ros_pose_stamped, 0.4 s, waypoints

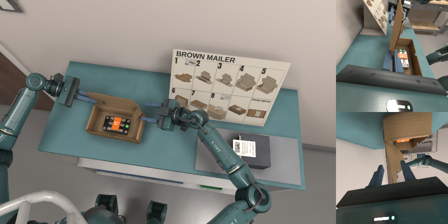R 511 -67 134, 15 91 -38, -98 11 -14, 47. L 534 144 134, -3 -93 -36, -99 9 -14, 5. Base. Camera 194 -191 938, 38 5 -93, 14 -99 0
right_pose: {position: {x: 0.5105, y: -0.0668, z: 0.1341}, orientation: {x: -0.583, y: 0.592, z: 0.328, w: 0.450}}
right_gripper: {position: 0.0471}
left_pose: {position: {x: 0.5338, y: 0.1438, z: 0.1340}, orientation: {x: 0.526, y: -0.637, z: 0.421, w: 0.375}}
left_gripper: {position: 0.0052}
base: {forward: 0.0000, left: 0.0000, turn_left: 0.000}

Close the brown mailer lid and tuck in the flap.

right_pose: {position: {x: 0.5316, y: -0.0818, z: 0.2043}, orientation: {x: -0.651, y: 0.640, z: 0.148, w: 0.380}}
right_gripper: {position: 0.0601}
left_pose: {position: {x: 0.5196, y: 0.1461, z: 0.1298}, orientation: {x: 0.481, y: -0.666, z: 0.476, w: 0.315}}
left_gripper: {position: 0.0000}
base: {forward: 0.0000, left: 0.0001, turn_left: 0.000}
